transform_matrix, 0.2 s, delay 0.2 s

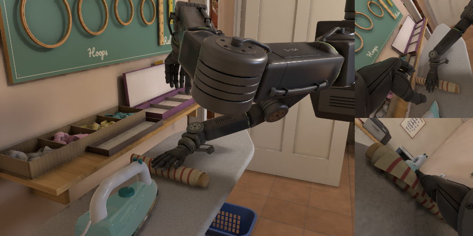R 508 139 872, 5 53 -84, 7 84 54, 23, tips 46 88 62, 22 118 84, 4 129 86, -15 121 82, -34 103 71. L 432 196 1195, 0 0 -100, -70 71 0, 62, tips 12 -2 104, 18 -77 106, 3 -76 105, -11 -76 103, -23 -76 91. Base. Camera 37 911 1366, 48 -82 -30, -87 -50 0
right matrix: -0.996 0.070 0.048 0.508 0.085 0.841 0.534 0.139 -0.003 0.537 -0.844 0.872; gripper: 0.023; thumb: 0.046 0.088 0.062; index: 0.022 0.118 0.084; middle: 0.004 0.129 0.086; ring: -0.015 0.121 0.082; little: -0.034 0.103 0.071
left matrix: -0.712 -0.703 -0.002 0.432 -0.703 0.712 0.002 0.196 0.000 0.003 -1.000 1.195; gripper: 0.062; thumb: 0.012 -0.002 0.104; index: 0.018 -0.077 0.106; middle: 0.003 -0.076 0.105; ring: -0.011 -0.076 0.103; little: -0.023 -0.076 0.091
base: 0.000 0.000 0.000

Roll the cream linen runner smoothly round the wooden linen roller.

right matrix: -0.996 0.070 0.053 0.509 0.088 0.844 0.529 0.133 -0.008 0.531 -0.847 0.870; gripper: 0.026; thumb: 0.045 0.086 0.066; index: 0.022 0.120 0.081; middle: 0.004 0.128 0.086
left matrix: -0.712 -0.703 -0.003 0.433 -0.703 0.712 0.002 0.196 0.001 0.004 -1.000 1.195; index: 0.018 -0.076 0.106; little: -0.023 -0.077 0.091
